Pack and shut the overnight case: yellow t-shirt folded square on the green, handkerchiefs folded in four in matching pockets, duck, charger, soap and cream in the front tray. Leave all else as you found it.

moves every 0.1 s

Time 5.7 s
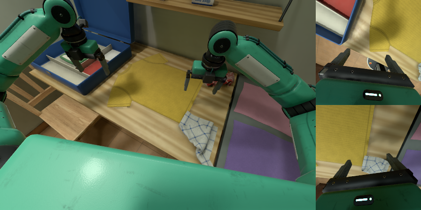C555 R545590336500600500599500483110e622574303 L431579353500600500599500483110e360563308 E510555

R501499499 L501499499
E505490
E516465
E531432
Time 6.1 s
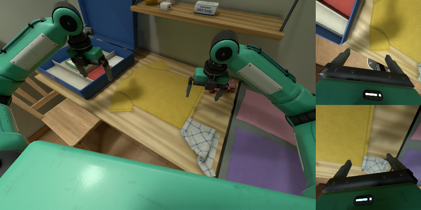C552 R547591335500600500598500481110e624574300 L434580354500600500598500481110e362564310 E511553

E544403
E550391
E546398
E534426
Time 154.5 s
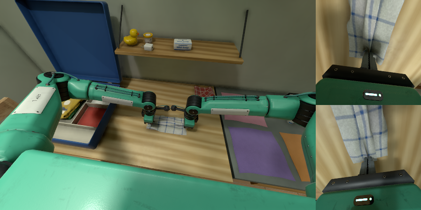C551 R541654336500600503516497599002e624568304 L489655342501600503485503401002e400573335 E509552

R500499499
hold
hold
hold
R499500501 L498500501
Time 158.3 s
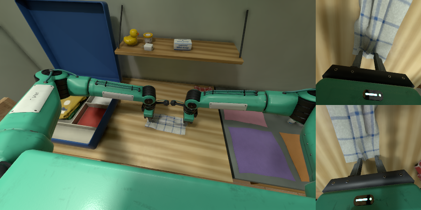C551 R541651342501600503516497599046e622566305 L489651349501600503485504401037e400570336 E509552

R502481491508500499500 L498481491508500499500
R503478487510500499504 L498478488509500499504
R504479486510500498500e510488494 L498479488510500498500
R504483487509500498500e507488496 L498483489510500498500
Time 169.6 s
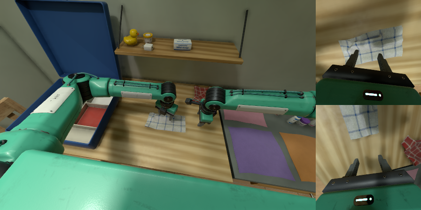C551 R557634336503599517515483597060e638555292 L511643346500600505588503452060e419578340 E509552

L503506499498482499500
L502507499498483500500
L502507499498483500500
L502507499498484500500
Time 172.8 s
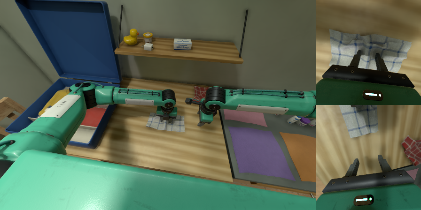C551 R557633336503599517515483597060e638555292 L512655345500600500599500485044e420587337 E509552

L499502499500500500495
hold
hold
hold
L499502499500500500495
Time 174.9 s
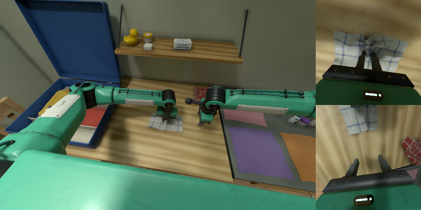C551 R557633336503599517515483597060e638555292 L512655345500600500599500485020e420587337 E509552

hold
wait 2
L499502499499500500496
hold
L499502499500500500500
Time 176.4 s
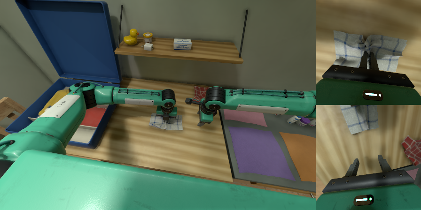C551 R557633336503599517515483597060e638555292 L512655345501600500599499484007e420587337 E509552

hold
hold
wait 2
L499496499
L499489499
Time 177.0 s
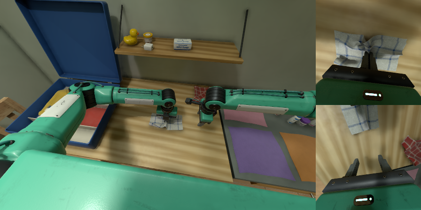C551 R557633336503599517515483597060e638555292 L512654345501600500599499485003e420587337 E509552

L499484499
L499481499
L500480499
L500480499
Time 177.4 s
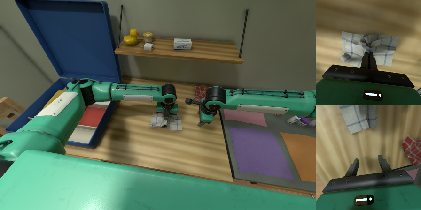C551 R557633336503599517515483597060e638555292 L512646345501600500599499484003e419584338 E509552

L499480500
L499479500
L499480499
L499480498500501500500e502487504
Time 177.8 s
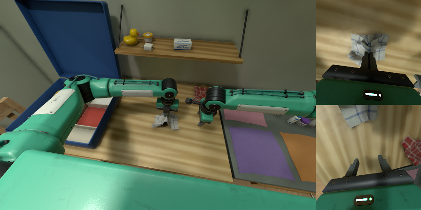C551 R557633336503599517515483597060e638555292 L512638345501600500599499484003e419580339 E509552

L498480498500504500500
L497480499500508500500
L495481499500511501500
L493480500500512500500
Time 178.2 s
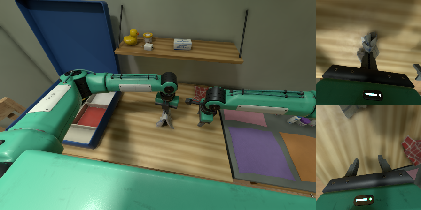C551 R557634336503599517515483597060e638555292 L511630345500600500596500472003e418575341 E509552

L492480501500512500500
L492481501500512500500
L493483500500512500500
L494486500500511500500
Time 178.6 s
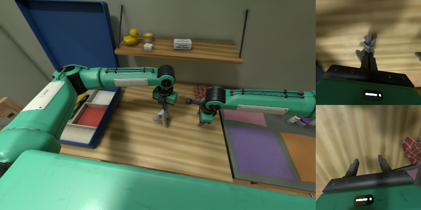C551 R557633336503599517515483597060e638555292 L508622346500600500589500455003e415570341 E509552

L497492499500506500500
L499497499500502500500
hold
hold
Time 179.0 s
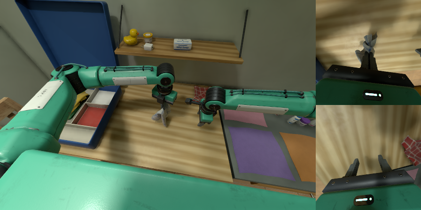C551 R557633336503599517515483597060e638555292 L507621346500600500588500452003e414569341 E509552

hold
hold
hold
hold
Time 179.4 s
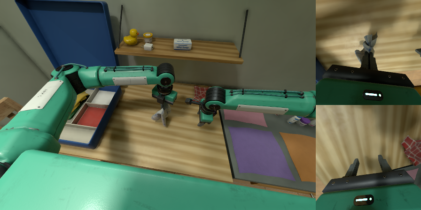C551 R557633336503599517515483597060e638555292 L507621346500600500588500452003e414569341 E509552

hold
hold
hold
hold
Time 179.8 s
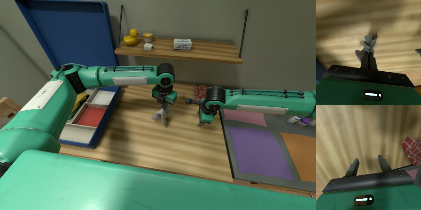C551 R557633336503599517515483597060e638555292 L507621346500600500588500452003e414569341 E509552

hold
hold
hold
L489493502501506500500
L478487505502512500500
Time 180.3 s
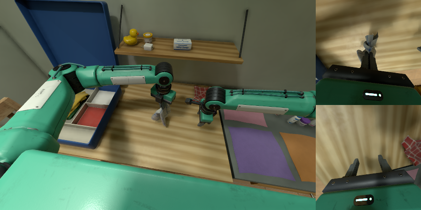C551 R557634336503599517515483597060e638555292 L504619346500600501585500447003e413568341 E509552

L471484507502514500500
L469483507502514501500
L469482507502514501500
L469481507502514500500e471485490
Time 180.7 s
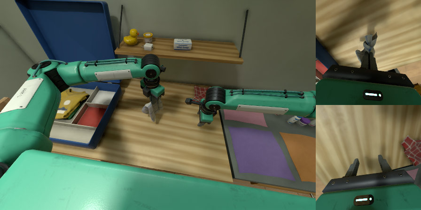C551 R557633336503599517515483597060e638555292 L492612350500600504571503430003e401563338 E509552

L468482508502514500500
L467483509502514501500
L467485509502513501500
L467488510502513500500
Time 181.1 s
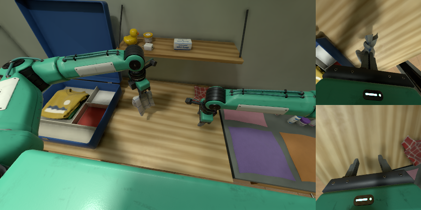C551 R557633336503599517515483597060e638555292 L478605354501600507556505417003e388558332 E509552

L467491510502513500500
L468494510502513501500
L467496511502512501500
L467497513502510501500e479496483
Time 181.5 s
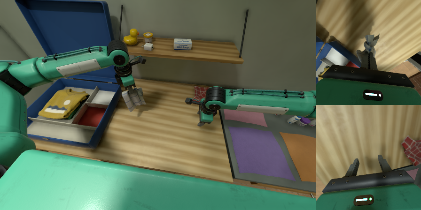C551 R557633336503599517515483597060e638555292 L465603358502600509541507409003e376556324 E509552

L466498514502509502500e479493483
L465498515502509502500
L464498516502510501500
L463498517502510501500
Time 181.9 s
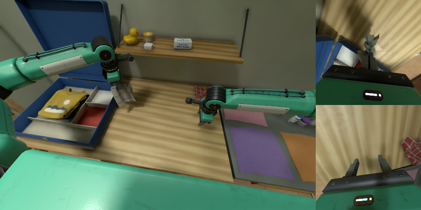C551 R557633336503599517515483597060e638554292 L448602366502599512525511404003e367554316 E509552

L463499518502509501500
L465499518502509501500
L466498518502510502500
L467498518502510502500
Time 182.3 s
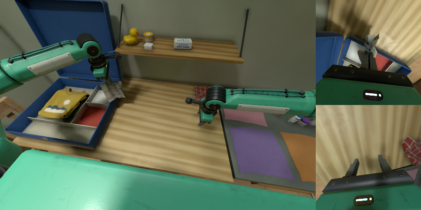C551 R557633336503599517515483597060e638554292 L433602375502599514511514401002e361554308 E509552

L468498517502509501500e492496490
Re498497502 L471498516502509501500
L474498515502509501500
L477500514502509501500
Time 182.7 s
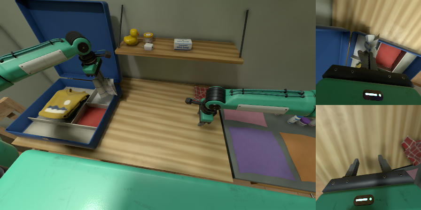C551 R557633336503599517515483597060e638554292 L420602382503599516497516401002e357553304 E509552

L480501513502509501500
L483500511502507501500
L485504510502504501500
L487510510502502501500
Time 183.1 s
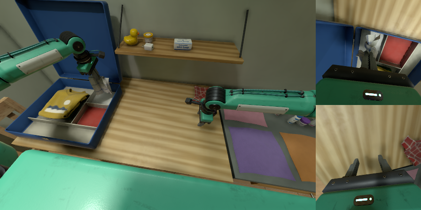C551 R557633336503599517515483597060e638554292 L413603387503598518488518402002e356553302 E509552

L488516509
L489520508501501500500
L489521507
L490520506502501500500
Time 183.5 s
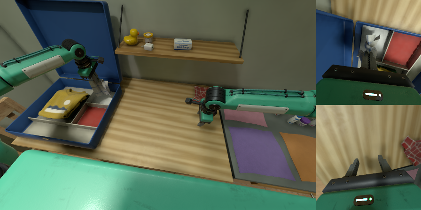C551 R557633336503599517515483597060e638554292 L408613391503598519486519403002e356556302 E509552

L492517506502501500500
L494514504
L497508502501501500500
hold
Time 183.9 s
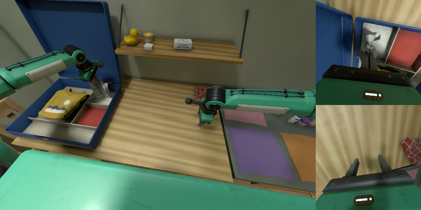C551 R557633336503599517515483597060e638554292 L405619393504598520485521403002e356558301 E509552

hold
hold
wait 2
L501498500
L502497499
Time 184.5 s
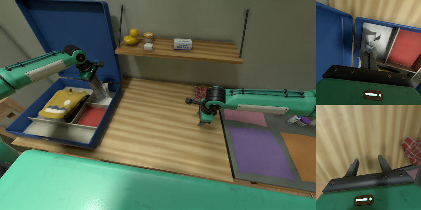C551 R557633336503599517515483597060e638554292 L405619393504598521485521403002e356558301 E509552

hold
hold
L500499499
hold
hold
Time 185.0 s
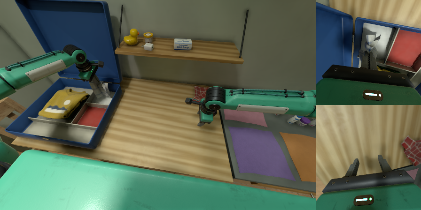C551 R557633336503599517515483597060e638554292 L405618393504598521485521403002e356558302 E509552

hold
hold
hold
L502500505505500500500
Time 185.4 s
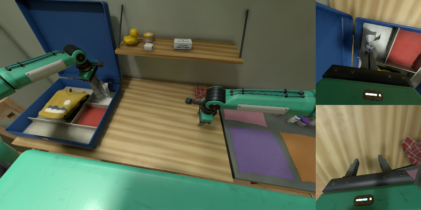C551 R557633336503599517515483597060e638554292 L405618393504598521485521403002e356558301 E509552

L503502511509500499500
L502503514511500498500
L502503515512500498500
L502503515512500498500
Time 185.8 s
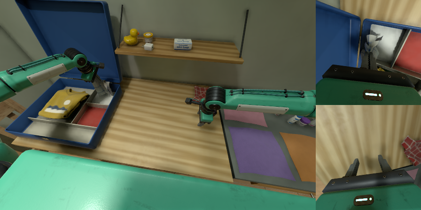C551 R557633336503599517515483597060e638554292 L406620399506594533485533407002e355559300 E509552

L502503514511500498500
L502504512511500498500
L502505510511500499500
L502505505510500499500
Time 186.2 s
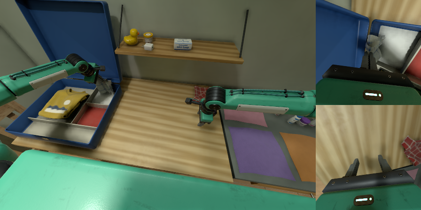C551 R557633336503599517515483597060e638554292 L407622405508586550487550415002e355561299 E509552

L501507500508500499500
L500508497505500499500
L500509494503500499500
L500510493503500500500
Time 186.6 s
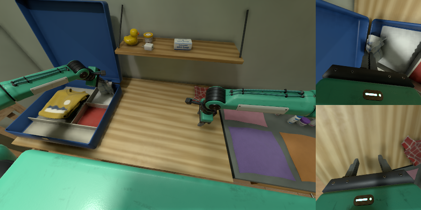C551 R557633336503599517515483597060e638554292 L407626405509582557487557419002e353563296 E509552

L500512491502500500500
L500510490
L499509490
L499508489
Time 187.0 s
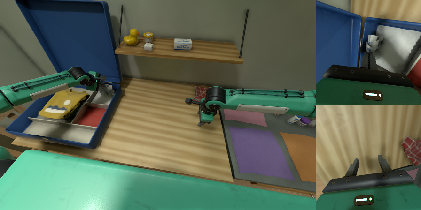C551 R557633336503599517515483597060e638554292 L406631401510581558488559420002e352564293 E509552

L499508488
L499508488
L499509487
L499509487
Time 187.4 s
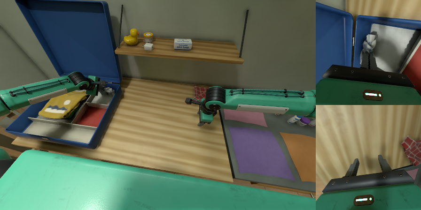C551 R557633336503599517515483597060e638554292 L406636397510581558488559420002e350564290 E509552

L499509486
L499508486
L499508487
L499509487
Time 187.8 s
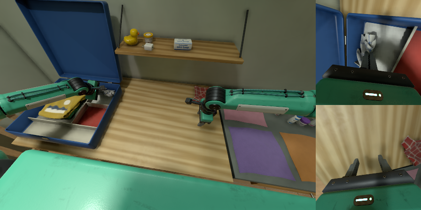C551 R557633336503599517515483597060e638554292 L405639392510581558488559420002e349564287 E509552

L499510487499500500500e499498498
L498509488
L499508489499500500500
L499509488
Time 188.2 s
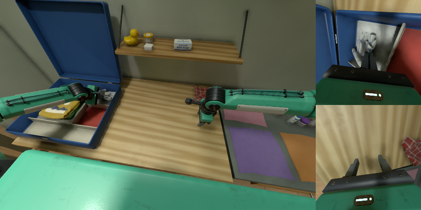C551 R557634336503599517515483597060e638554292 L404645386509582557488558419002e348564285 E509552

L499508489499500500500
L499507490
L500505493499500501500
L500502496499500501500
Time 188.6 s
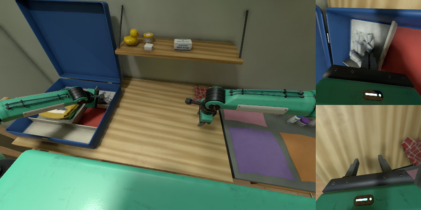C551 R557634336503599517515483597060e638554292 L404648383509583556487556418002e348564284 E509552

hold
L500499499
hold
hold
L500502498496500501500
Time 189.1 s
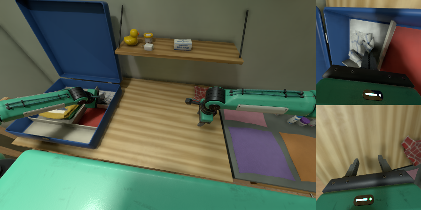C551 R557634336503599517515483597060e638554292 L403649382509583554487555418002e348564284 E509552

L500504497493500501500
L501503497
hold
hold
